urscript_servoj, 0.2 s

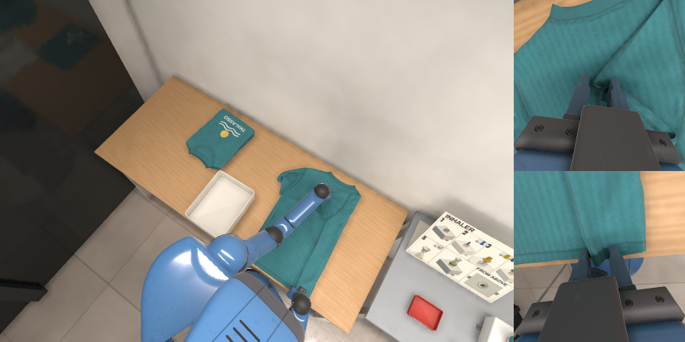R joints -46 -17 133 2 -102 22, 275 -4 829, 15 20 -97, 43 -90 -12, 30. L joints 10 31 72 -4 -78 -19, 698 336 835, 40 14 -91, -12 -97 -20, 30. Torso joints 631. Base. Camera 81 28 2388, 22 36 -91, 85 -53 0
servoj([-0.8054, -0.2901, 2.3229, 0.0270, -1.7807, 0.3841]) # right
rq_move(174) # right
servoj([0.1674, 0.5413, 1.2524, -0.0727, -1.3626, -0.3261]) # left
rq_move(175) # left
set_torso([0.631])
set_base([0.000, 0.000, 0.0000])

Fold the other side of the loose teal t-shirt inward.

servoj([-0.8091, -0.2856, 2.3286, 0.0262, -1.7907, 0.3878]) # right
servoj([0.1692, 0.5393, 1.2647, -0.0717, -1.3732, -0.3290]) # left
set_base([0.000, 0.000, -0.0002])
